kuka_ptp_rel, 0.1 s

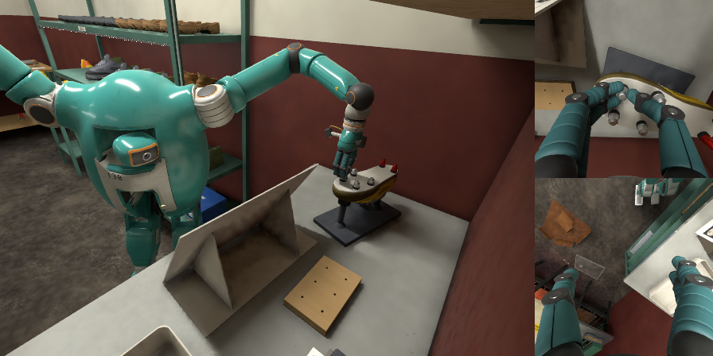R joints -5 147 35 84 -35 101 114, 364 -305 468, 0 0 -100, 0 100 0, 126, tips 0 -75 146, 12 74 147, -12 74 147. L joints 84 142 -95 106 -70 77 113, 147 637 197, -1 0 -100, -70 71 1, 5, tips 0 12 145, 12 -8 144, -12 -11 146. Torso joints 478. Base. Camera 850 333 600, -86 8 -51, 7 100 4

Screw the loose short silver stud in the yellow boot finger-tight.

R: PTP_REL {A1 -0.70, A2 0.13, A3 -0.06, A4 0.08, A5 0.07, A6 -0.36, A7 -0.16}
L: PTP_REL {A1 1.82, A2 -0.12, A3 -1.17, A4 0.14, A5 -1.20, A6 0.90, A7 -10.30}
L: GRIP(0.0)
L: SET_index({index_x 0.0, index_y 1.7, index_z 0.8})
L: SET_middle({middle_x 0.0, middle_y 1.4, middle_z -0.6})
SET_torso({t1 1.7})
